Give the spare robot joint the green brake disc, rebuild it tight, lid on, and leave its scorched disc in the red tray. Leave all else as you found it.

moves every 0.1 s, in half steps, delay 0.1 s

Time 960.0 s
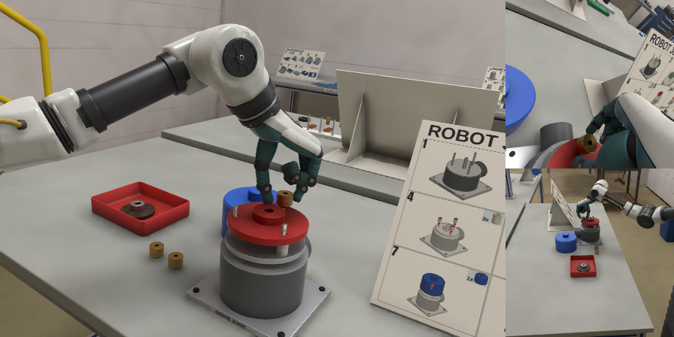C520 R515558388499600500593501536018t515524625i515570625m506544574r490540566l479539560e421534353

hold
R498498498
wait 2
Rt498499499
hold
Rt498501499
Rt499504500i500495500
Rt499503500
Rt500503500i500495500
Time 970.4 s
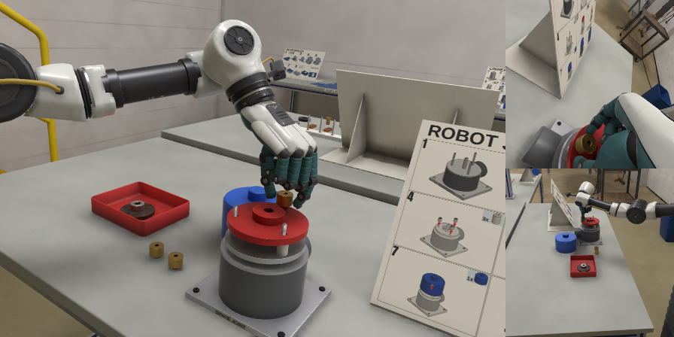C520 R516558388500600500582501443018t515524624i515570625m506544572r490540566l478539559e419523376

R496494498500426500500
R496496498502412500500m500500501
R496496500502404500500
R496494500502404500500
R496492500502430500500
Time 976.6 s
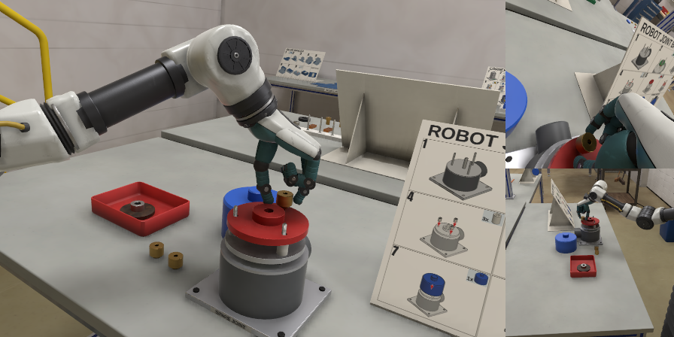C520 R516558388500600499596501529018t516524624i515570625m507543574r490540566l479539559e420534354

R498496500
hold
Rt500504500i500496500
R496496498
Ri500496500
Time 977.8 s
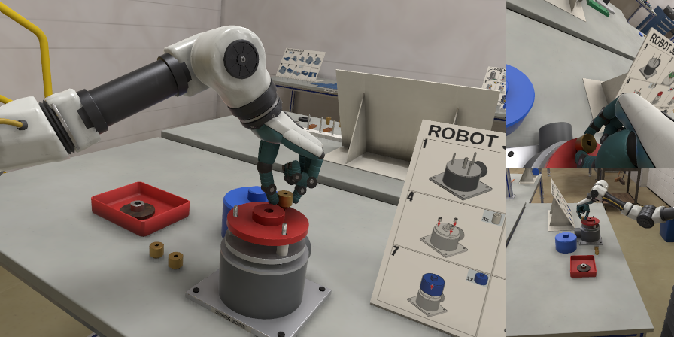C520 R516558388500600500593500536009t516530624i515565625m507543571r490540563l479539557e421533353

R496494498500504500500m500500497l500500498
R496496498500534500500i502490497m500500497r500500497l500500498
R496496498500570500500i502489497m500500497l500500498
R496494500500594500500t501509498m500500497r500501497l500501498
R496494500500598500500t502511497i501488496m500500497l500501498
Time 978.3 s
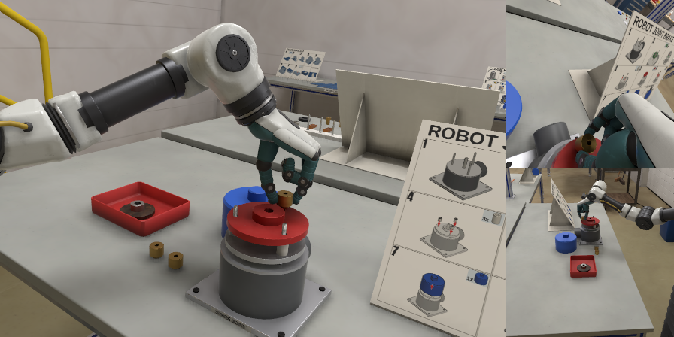C520 R516558388499600501600501507008t514531624i516564625m507543567r490540559l479540553e420535357

R496494498498590500500t502512497i501487496
R496494498498578500500m500501498r499501499l500501499
R494494499498566500500t503512496
R494494499498542498500l500501499
R494494497498518498500m500501499r500501499
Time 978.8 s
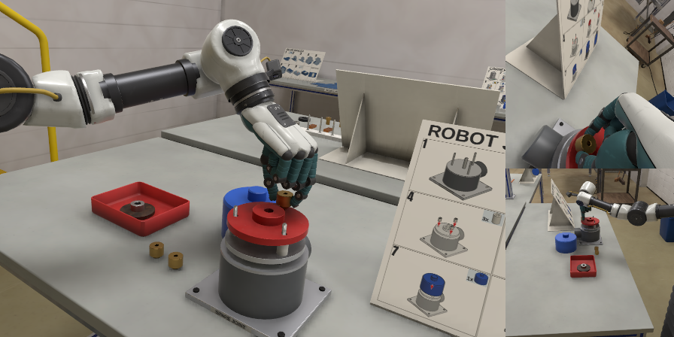C520 R516558388499600501581501442009t515531624i515564625m507544563r490542557l478541551e419524375

hold
R494494497500500500500
hold
Rt501507498i501493498
Rt500501500i500499500
Rt500498500i500502500
Rt500496500i500504500
hold
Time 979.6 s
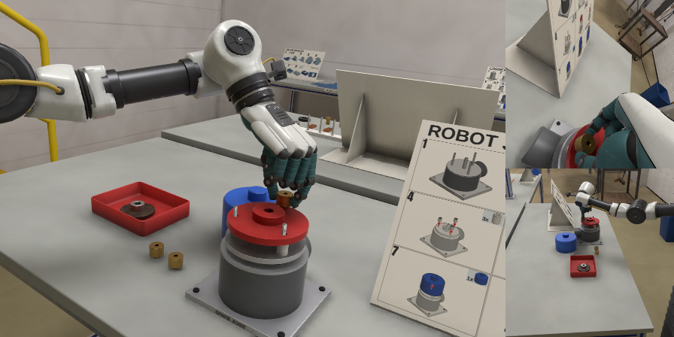C520 R516558388500600500579500439011t516529624i515565625m507545562r490542556l478542551e419521377

hold
R496496500t500498500i500502500m500499505r500500503l500498504
Rt500498500m500498507r500499504l500499503
Rm499499508r500498507l501498506
Rm499500506r500500504l500499503
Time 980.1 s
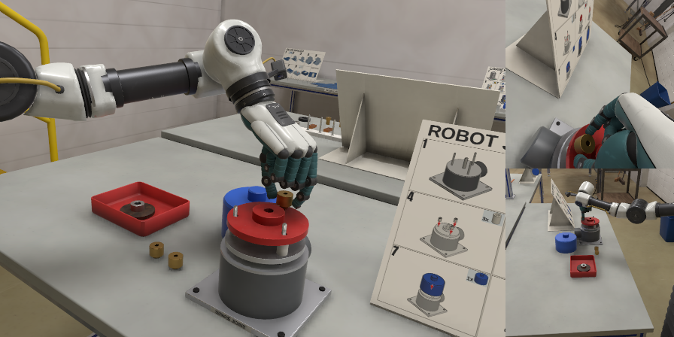C520 R516558388500600500579501439016t516525624i515569625m507544567r490542559l478540553e419521377

R496496498500490500500m500500502r500500504l500500503
R496496496500466500500m500500502r500500502l500500502
R496496496500446500500m500500502r500500502
R496496496500432500500r500500502
R496494498502420500500m500500502l500500501
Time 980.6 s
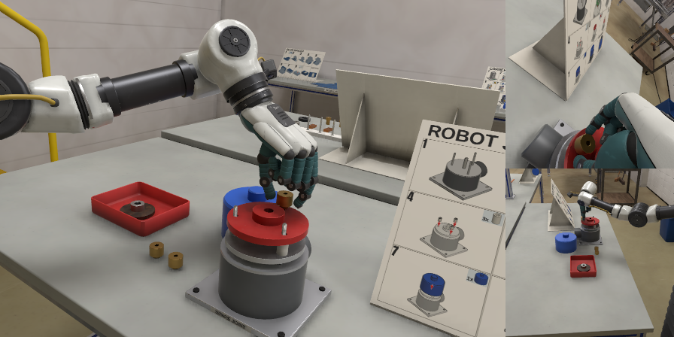C520 R516558388499600500590501456017t515525624i515570625m506543572r490541564l478540558e419528372

R496496498502408500500r500499501
R494496501502400500500
R496496500502414500500l501499501
R496494500502450498500
R496494500502482500500
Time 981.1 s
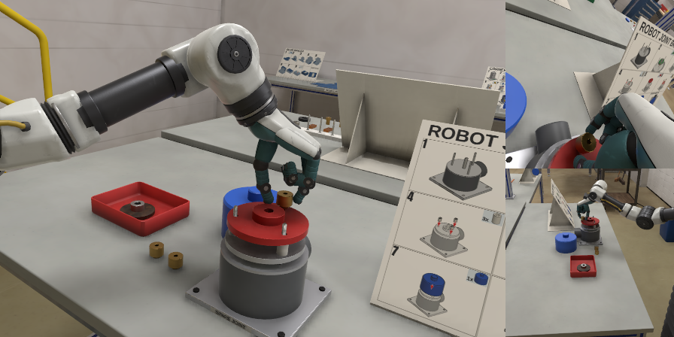C520 R516558388499600499596501528017t516524624i515570625m506543574r490540566l478539559e420534355

Rt499499500
hold
Rt499502500i500498500
Rt499503500i500496500
hold
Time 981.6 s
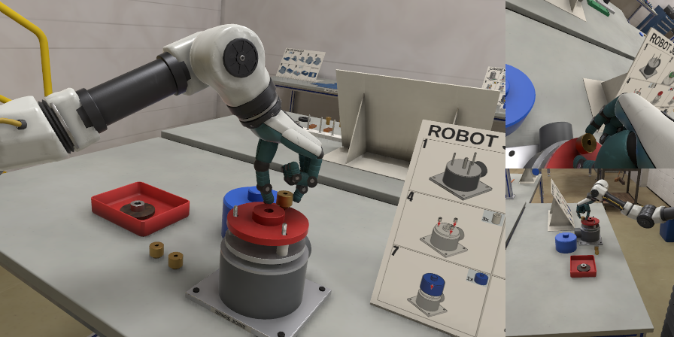C520 R515558388499600500593501536016t516525624i515569625m506543574r490540566l479539560e421533353

Rt500503500i500499500
R496496500t500502501i500501500
Rt500502501
Rt500499500i500499500
Rt500504499i500493499m500500499l500501499
Rt500502500i500498500m500501500l500501500
Rt500501500i500498500
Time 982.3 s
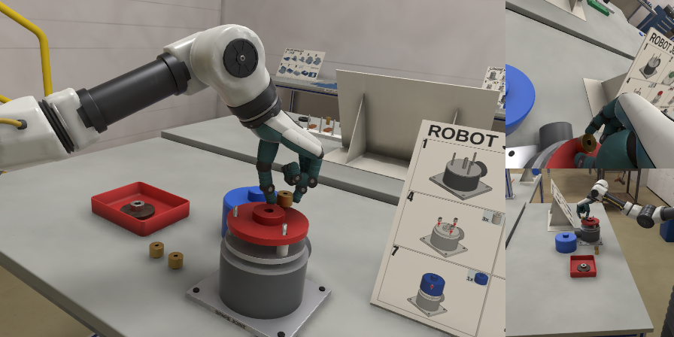C520 R516558388499600500593501536011t515529624i515567625m506543574r490540566l479539559e421533353

Rt500505499i501494499m500500499r500500499l500500499
Rt501511497i502488497m500500497r500500497l500500497
Rt501513496i502486496
Rm500500497r500500497l501500497
Rt500507498i500492498m500500497r500500497
Rt500504499i500494498m500500497l501501498
R496496498500502498500m500500497r500500497l500500498
R498496498500530500500m500500497l500500498
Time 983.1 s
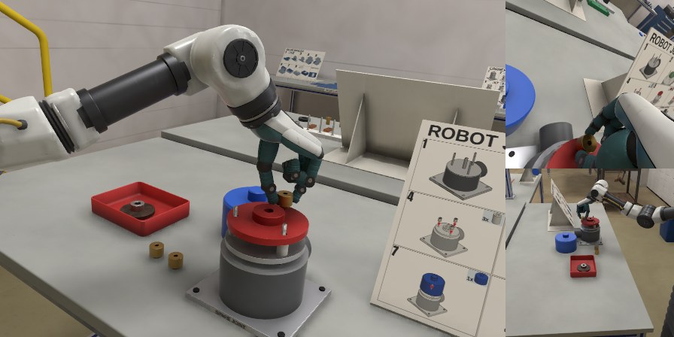C520 R516558388499600500593501536009t516531624i515566625m507544568r490540561l479540555e421533353

R498496498500568500500i501493499m500500497r500501498l500501498
R496496500500592500500
R496496500498598500500t501507499l500501499
R496496500498588500500t502509498i501492498m500501499r500501499
R496496500498576500500t502510497i501491497m500501498r500501498l500501499
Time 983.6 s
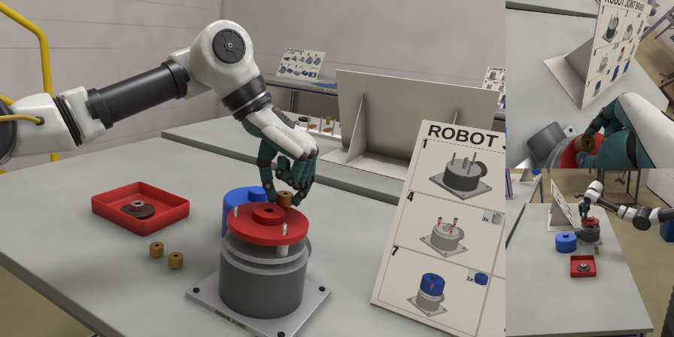C520 R516558388499600501597501474009t514531624i515565625m507544565r490541559l479541552e419533364

R498496498500566498500t502512497i501490497
R496496498500548498500t503514496i502488497r499501498
Rl500500499
R496496498498506500500r499501499
hold
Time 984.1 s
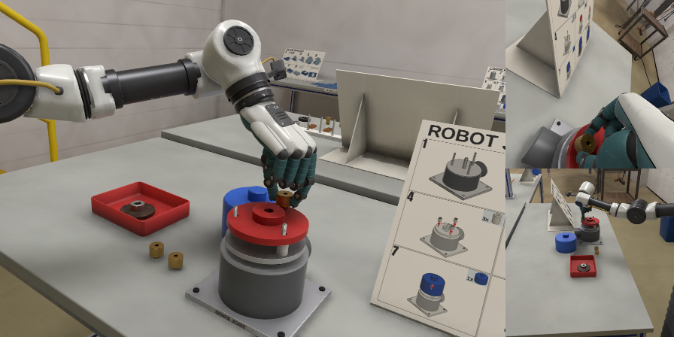C520 R516558388500600501579501439009t514531624i516564625m507545563r490542556l478542551e419521377

Rt504514496
hold
Rt503509498i501493498
Rt500502500i500498500
Rt500498500i500502500
Rt500497500i500504500
Rt500496500i500505500
Ri500503500
Rt501497500m500499502r500499502l500499501
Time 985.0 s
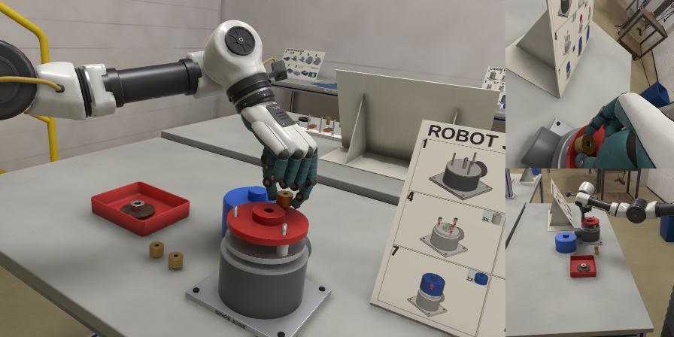C520 R516558388500600500579500439014t514527624i516568625m507545563r489543556l478542551e419520377

Rm500499506r500499504l500498504
Rt501498500i499501500m500498507l501497504
Rm500499507r500499506l501499505
Rm499500505
Rr500499505l500500503
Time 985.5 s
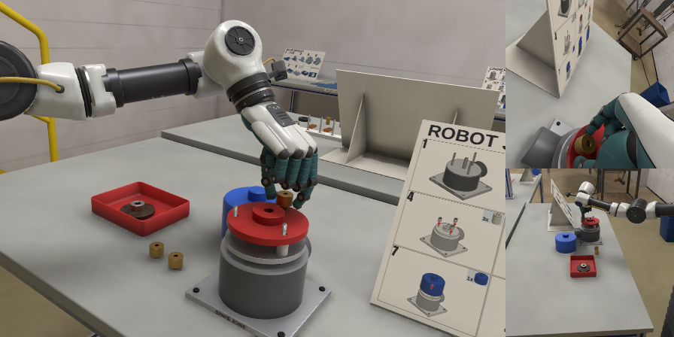C520 R516558388500600500579500439017t514524624i515569625m507543570r490541561l478539555e419520377

R496496500500494500500r500500502
R496496500500472500500m500501501r500500502l500500502
R496496498500450500500
R496496496500438500500m500500501
R496494496502424500500m500500501
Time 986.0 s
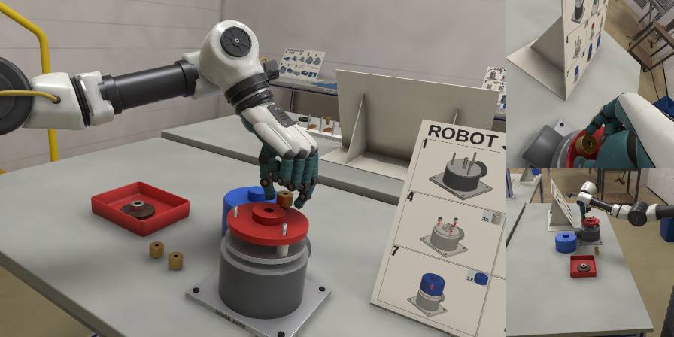C520 R516558388499600500588501453018t515524624i515570625m506544573r490540566l478539559e419527373

R496496498502410500500
R496496498502402500500
R496494500502406500500
R496492500502438498500
R496494500502474498500
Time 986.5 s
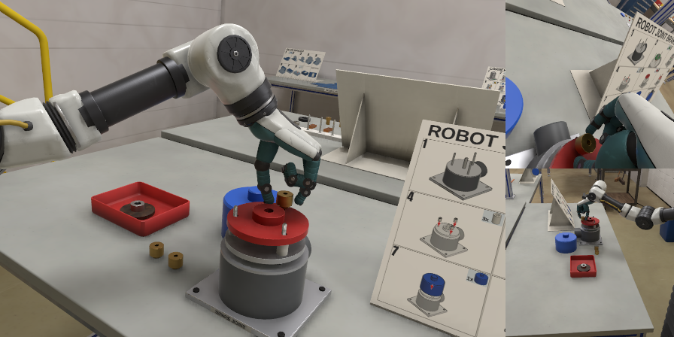C520 R516558388499600499597501525018t515524624i515570625m506543574r490540566l478540559e420534356

hold
hold
Rt500505500i500495500
hold
Rt500505500i500495500
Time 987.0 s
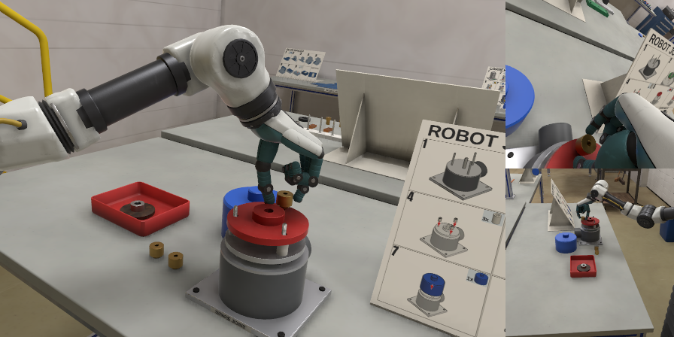C520 R516558388500600500593500536017t515525624i515569625m506543574r490540566l478540559e421533353

Rt500502500
Rt500506498i501493498m500500499r500500499l501500499
Rt501511497i502488497m500500497r500500497l501500497
Rt501513496i502486496
Rm500500497r500500497
Rt501513496m500500497r500500497l500500498
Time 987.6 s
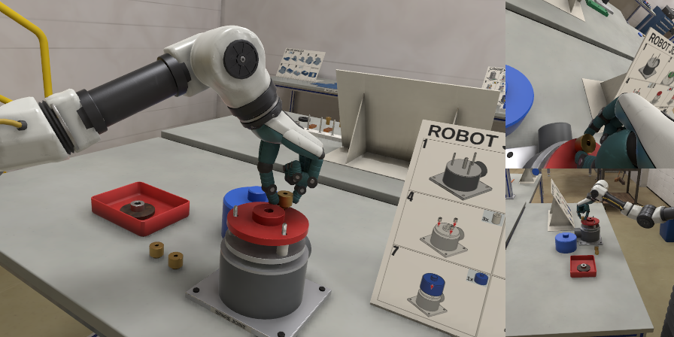C520 R516558388500600500593500536009t516530624i516564625m506543571r490540563l479540556e421533353

Rm500500497l500500498
R496494500500506500500i502487496m500500497r500500497l500501498
R496496500500538502500
R496496500500572502500m500500497r500501497l500501498
R496494500500594500500
R496494500498598498500m500500497r500501498l500501498
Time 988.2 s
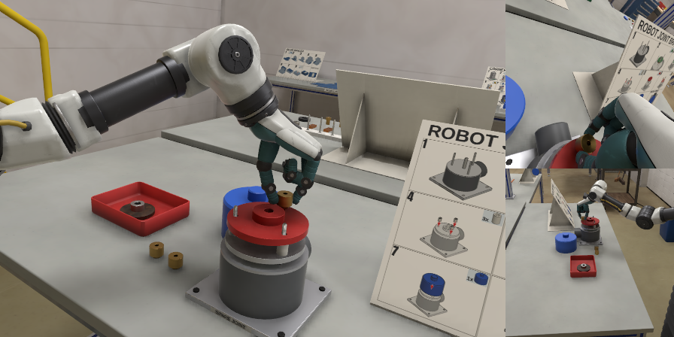C520 R516558388499600501599501513008t514531624i516564625m506544567r490541559l479541554e420534358

R498494498498586498500
R498496498498572500500
R498496498500562500500t504513496m500501498r500501499l500500499
R496494498498546500500
hold
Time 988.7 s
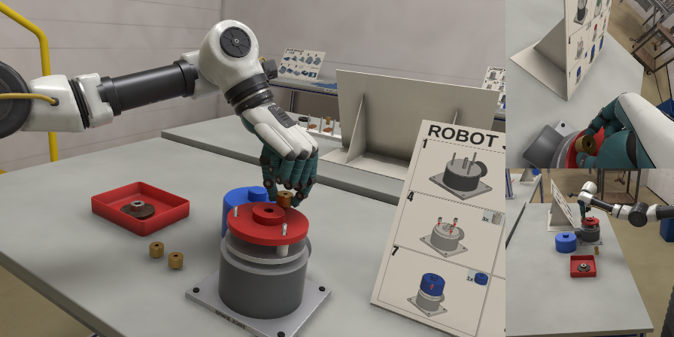C520 R517558388499600501584501446009t514530624i516563625m506544564r490542557l478542552e419524375

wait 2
Rt503509498i501493498
Rt501502500i500498500
Rt500498500i500502500
R496496498t500497500i500504500
Rt500497500
hold
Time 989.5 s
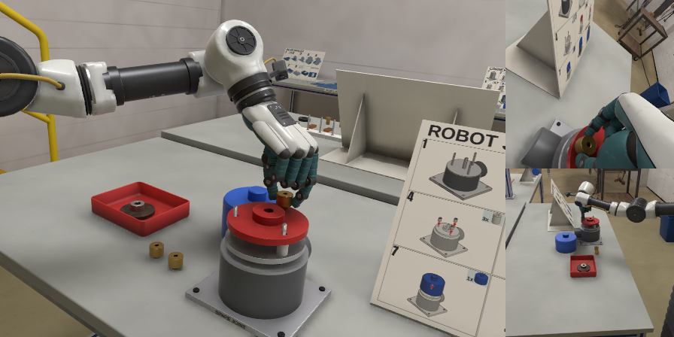C520 R517558388499600500579501439013t514527624i516565625m506545562r490542556l478541551e419519378

Rt501498500i500501500m500499502r500499502l500499501
Rt501498500i500502500m500499506l500499504
Ri499502500m500500507r500499506l500499503
Rm500501507r500499504l501499505
R494496499500494500500i499501500m500500506
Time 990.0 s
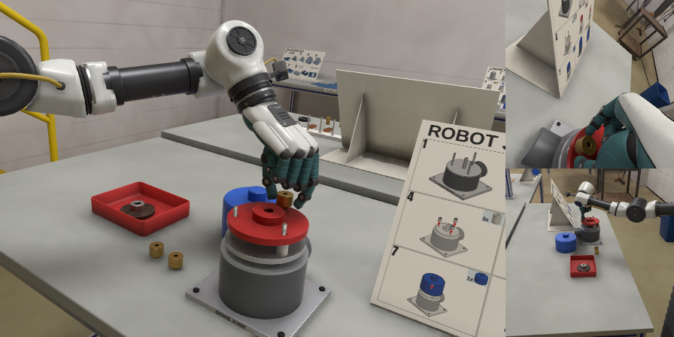C520 R517558388499600500579501439017t514524624i516569625m506544569r490541561l478540554e419519378

R494496499502472500500m500500502r500500502l500500503
R494496499500450500500m500500502r500500502l500500502
R496496498500438498500m500500502r500500502l500500502
R496494498500424498500r500500502
R496496500502410500500r500500502
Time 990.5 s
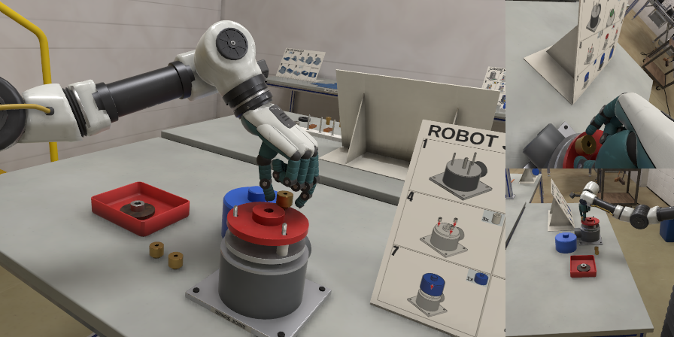C520 R517558388500600500595500469018t515524624i515570625m507544573r490540564l478540559e419529370

R496494500502400500500
R496494498502406500500l501499501
R496494498502438500500
hold
hold
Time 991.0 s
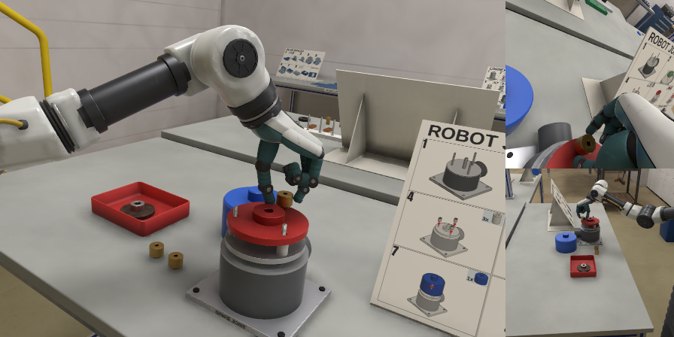C520 R516558388500600500593500536018t516524624i515570625m507544574r490540566l479539560e421533354

R496496500500500500500
hold
hold
Rt500504500i500496500
hold
Ri500496500
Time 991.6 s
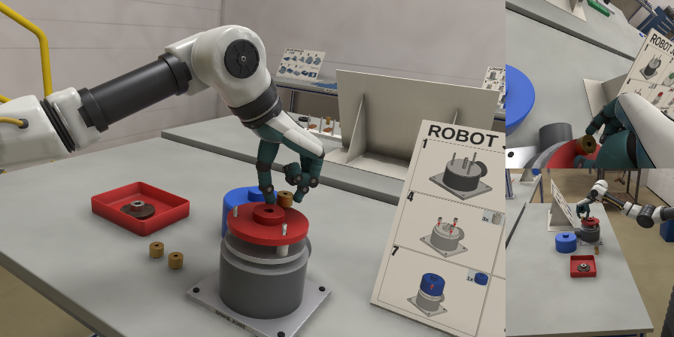C520 R516558388500600500593500536015t515526624i515568625m507544574r490540566l479539560e421533354

Rt500503500i500496500
Ri500497500
Rt500507498i501492498m500500498r500500498l500501498
Rt501512496i502488496m500500497r500500497l500500497
Rt501512496i502487496m500500497l501500497
Rt501513497i502487496m500500497r500500497l501500497
Rm500500497r500500497
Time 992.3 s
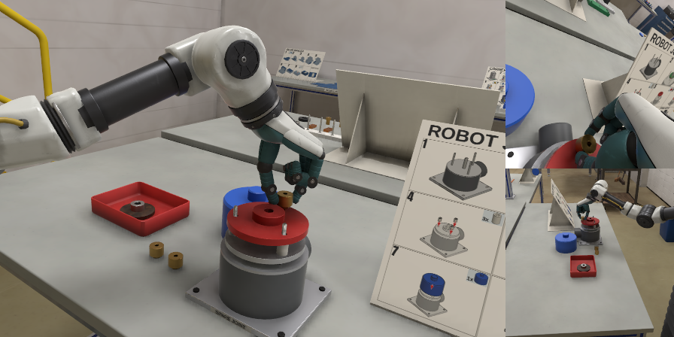C520 R516558388500600500593500536009t515530623i515564625m507544571r490540563l479539557e421533354

Rm500500497l500500498
Rm500500497r500500497l500500498
R496496498500520500500
R496496498500558500500m500500497r500501497l500501498
R496496498500586500500
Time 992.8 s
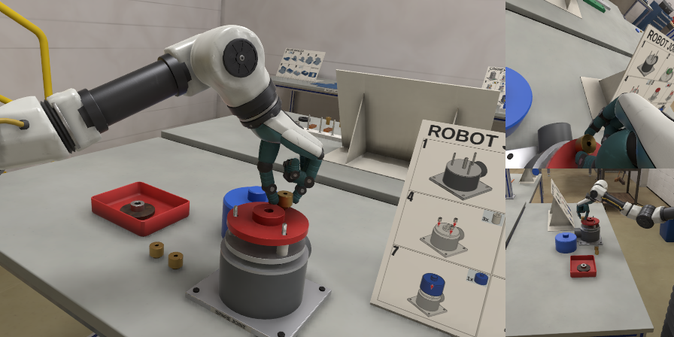C520 R516558388499600500596501528009t515530624i515564625m507544567r490540559l479539554e421533354

R496496500500598500500m500500497l500501498
R496494500498592500500
R496494500498578500500m500501498r499501499l500501499
R496494498498568498500
R496494498498554498500
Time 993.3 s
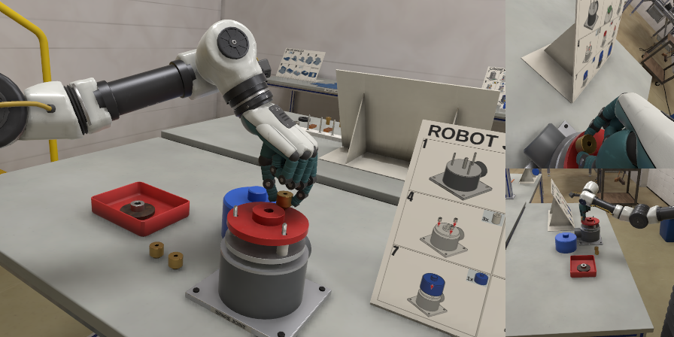C520 R516558388499600501589501455009t514530624i516564625m507544563r490541557l479541552e419528371

R496494498498532498500t504512497r500501499l500501499
hold
hold
hold
hold
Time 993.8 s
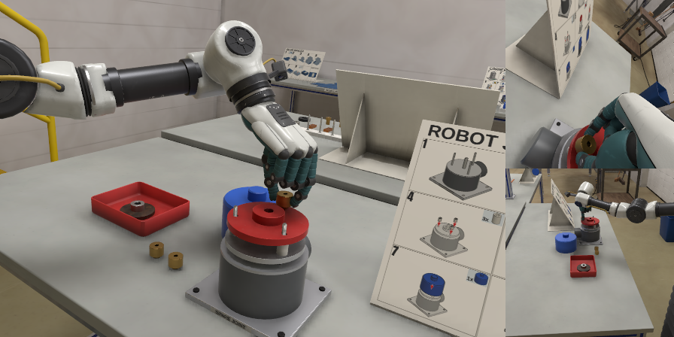C520 R517558388500600500579500439009t514530624i516563625m507545563r490542556l478542551e419520378

Rt503511497i501491498r500501500
Rt501505499i500496499
Rt500499500i500501500r500499500
Rt500497500i500503500r500499500
Rt500496500i500504500
hold
Rt500497500m500499502r500500502l500499501
R494496499t501498500i500501500m500499506r500499504l500499503
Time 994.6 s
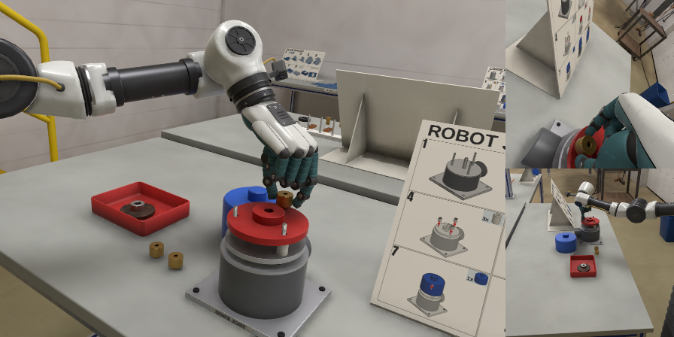C520 R517558388500600500579500439015t514526624i515568625m507545563r490542556l478542551e419520378

Ri500501500m500498507r500497504l501498506
Ri500501500m500499507r500499506l500499504
R494496499502498500500i500501500m500500502
R496496498502480500500m499500502l500500502
R496494496500458500500m499500502r500500502
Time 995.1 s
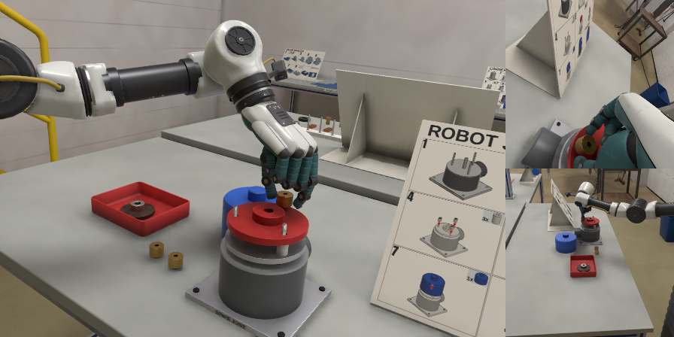C520 R517558388500600500579500439017t515524624i515569625m507543571r490540563l478540556e419520377

R496494498500442500500r500500502
R496494498500430500500m500500502r500500502l500500502
R496496498500416500500m500501502
R496496496500404500500
R496496498502400500500l501499501
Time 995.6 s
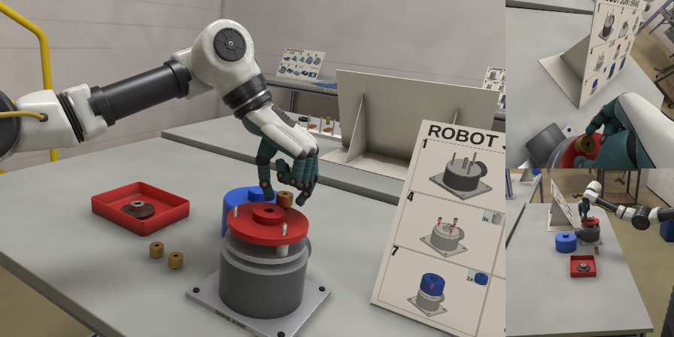C520 R516558388499600500599501485017t515524624i515570625m506543573r490540566l478540559e419533364

R496494498502424500500
R496494498502462500500
hold
Rt499499500
hold
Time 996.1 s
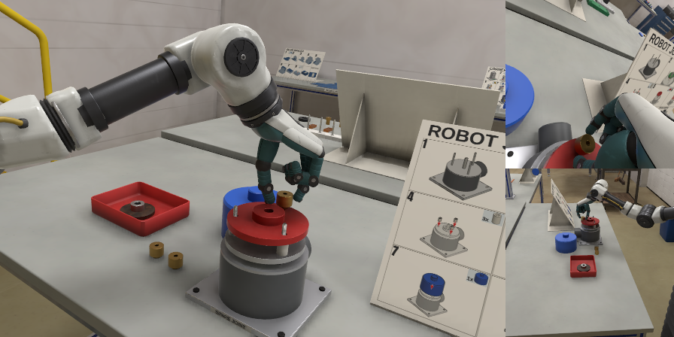C520 R516558388500600500593501536018t516524624i515570625m506543574r490540566l479539560e421533354

R498496498t500504500i500496500
hold
Ri500496500
Rt500504500i500496500
Rt500501500i500498500
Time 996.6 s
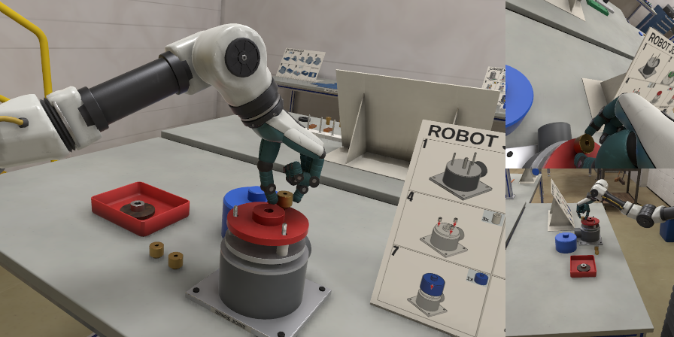C520 R516558388499600500593501536012t515528624i515566625m506543574r490540566l479539560e421533354

Rt500507498i501493498m500500498r500500499l500500499
Rt500511497i501489497m500500497r500500497l500500497
Rt500506498i500494498m500500497l501500497
Rt501507499i501494499m500500497r500500497
Ri501494499m500500497r500500497l501501498
Ri501493498m500500497l500500498
Rt500509498i501491498m500500497r500500497l500500498
R496496500500508500500m500500497r500500497l500500498
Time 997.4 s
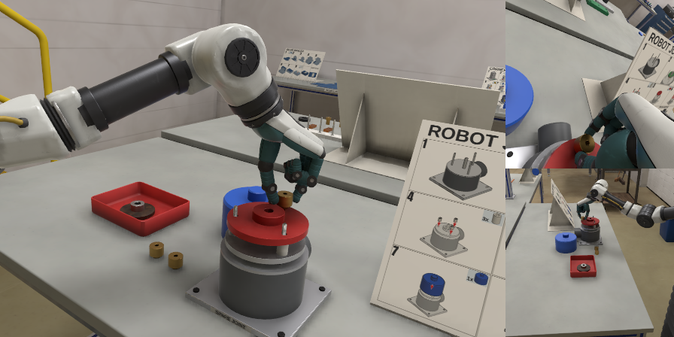C520 R516558388499600500593501536010t515529624i515565625m506544569r490540561l479540555e421533354

R496498500500540500500m500500497l500501498
R496498500500576500500t501510498i501491498m500500497r500501497l500501498
R496498500500596500500t502511497i501490497m500500497l500501498
R496496502498596498500t503512497i501489497m500501498
R496496502498586498500t504513496i502488496r499501499l500501499
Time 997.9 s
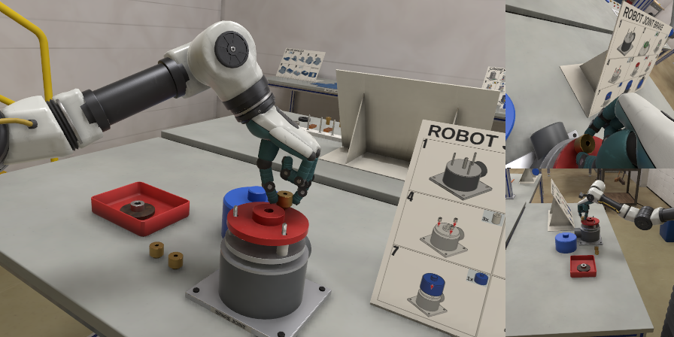C520 R516558388499600501600501494009t514530624i515564625m506544564r490541557l479540552e419533362

R496496500498574500500t504514496i502487496m500501499
R498496498500562500500r499502499
R496496498500540500500
R496496500498518498500
hold
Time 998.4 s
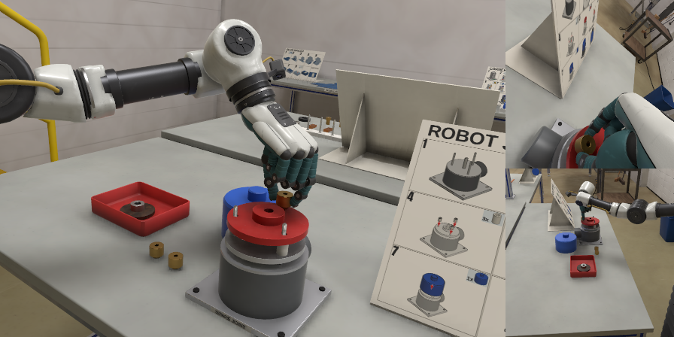C520 R517558388499600501580501440009t514530624i515563625m506545563r490543556l478541551e419520377

Rt504513496i502490497
R496496498t505514496i502488497
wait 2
Rt503508498i501493498
Rt500501500i500499500
Rt500498500i500502500
Rt500496500i500504500
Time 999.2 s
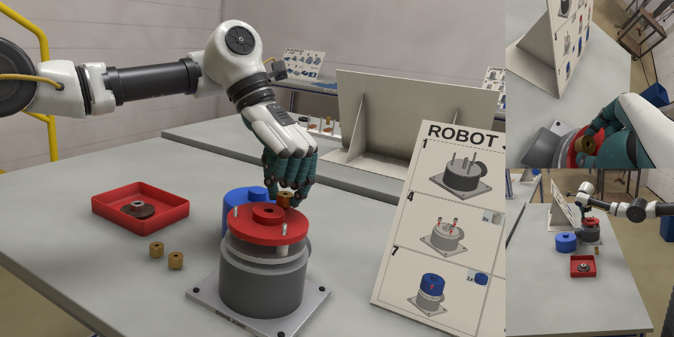C520 R517558388500600500579500439011t514529624i515564626m506545562r490543556l478541551e419519378

Rt500496500i500504500
hold
Rt501498500i500502500m500499505r500498504l500500503
Rt501498500m500499506r500499504l500499503
Ri500501500m500500506r500498507l501498506
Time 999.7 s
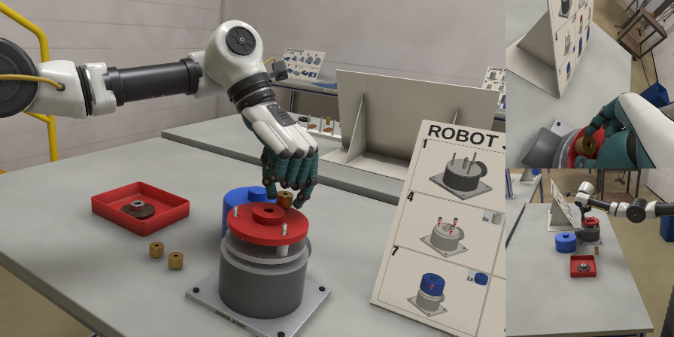C520 R517558388500600500579500439017t514525624i515569625m506544565r490542558l478541553e419520378

Rm500500503l500499503
Rm500500502r500500503l500500503
Rm500500502r500500502l500500502
R494496499502490500500m500500502r500500502
R494496499502468500500m500500502
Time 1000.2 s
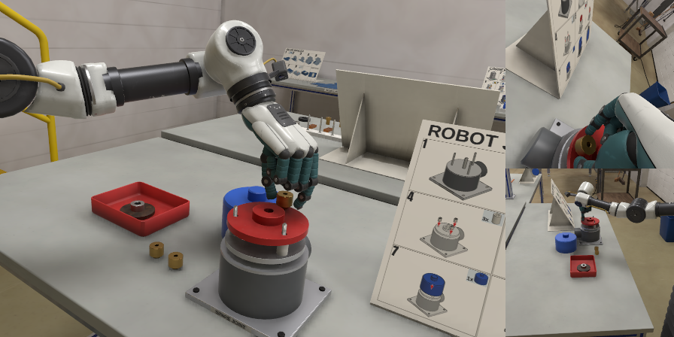C520 R517558388500600500579500439018t514524624i515569626m506544570r490541564l478540558e419520378

R494496499500448500500m500500502r500500502l501500501
R496496498500434500500m500500502
R496494498500420500500m500500502
R496496498500408500500m500500502l500499501
R496494500502400500500
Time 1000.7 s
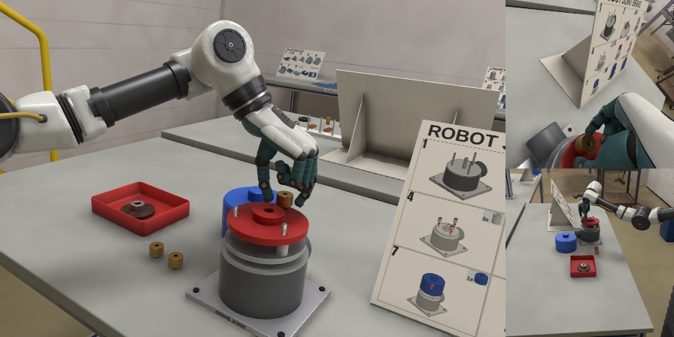C520 R516558388499600500599501487018t514524624i515569626m506544573r490541566l479540559e419532366

R498494500502410500500
R498492500502446498500
hold
hold
Rt500502500i500497500
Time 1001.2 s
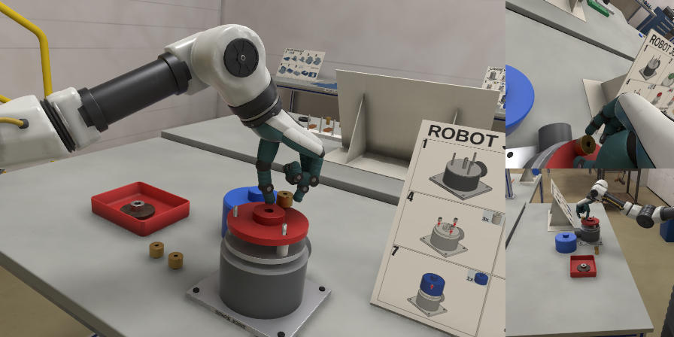C520 R516558389500600499593500536018t515524624i515569626m507544574r490540566l479539560e421533354

Rt500505500i499495500
Ri500495500
Rt500504500i500496500
Rt500501500i500497499
Rt501506499i501492498m500500499r500500498l500501498
Rt501511497i502487496m500500497r500500497l501500497
Rt501513496i502486496l501500497
